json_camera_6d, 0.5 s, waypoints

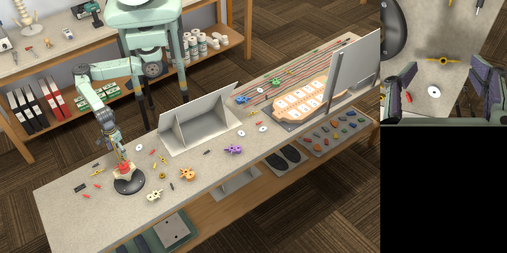R -358 120 1649, 11 69 71, -73 -43 53, 92. Base. Camera 2039, -11 -69 -71
{"arm": {"position": [-0.358, 0.120, 1.649], "rotation": [-0.676, 0.575, -0.460, -0.729, -0.433, 0.530], "gripper": 0.092}, "base": [0.000, 0.000, 0.000]}

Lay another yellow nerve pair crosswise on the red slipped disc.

{"arm": {"position": [-0.354, 0.139, 1.670], "rotation": [-0.676, 0.576, -0.460, -0.729, -0.432, 0.531], "gripper": 0.092}, "base": [0.000, 0.000, 0.000]}
